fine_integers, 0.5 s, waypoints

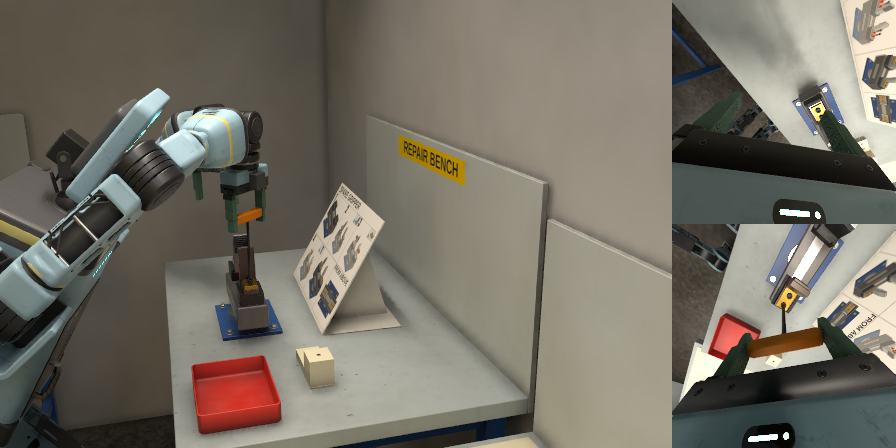R 475 68 1142, 0 1 -100, 57 82 0, 89. L 382 372 1126, 1 0 -100, 82 -57 0, 110. Base. Camera 560 -1385 1546, 7 96 -28, 100 -8 -2
47496,6776,114245,-9383,-29921,-98,8932,38229,37222,112590,27866,14494,85,11000,0,0,0

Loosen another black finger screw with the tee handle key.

47567,6729,113730,-16835,-26474,-103,7940,38260,37277,112581,27825,14468,-25,11000,-21,-41,-4
